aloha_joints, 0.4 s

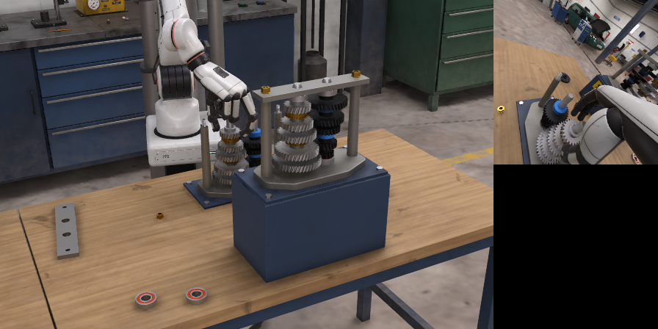R joints -2 -14 126 23 60 -91, 465 132 990, 0 0 -100, 56 83 0, 69, tips 21 21 177, 34 111 178, 9 111 178, -14 58 89, -31 56 82. Torso joints 425. Base. Camera 2159 -73 1676, -90 13 -43, 16 99 -2
[-0.027, -0.245, 2.197, 0.395, 1.050, -1.590, 0.51, 0.021, 0.021, 0.177, 0.034, 0.111, 0.178, 0.009, 0.111, 0.178, -0.014, 0.058, 0.089, -0.031, 0.056, 0.082, 0.425, 0.000, 0.000, 0.000]

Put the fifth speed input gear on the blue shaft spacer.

[-0.026, -0.251, 2.176, 0.374, 1.076, -1.578, 0.51, 0.022, 0.020, 0.177, 0.034, 0.111, 0.178, 0.009, 0.111, 0.178, -0.014, 0.058, 0.093, -0.030, 0.055, 0.084, 0.425, 0.000, 0.000, 0.000]
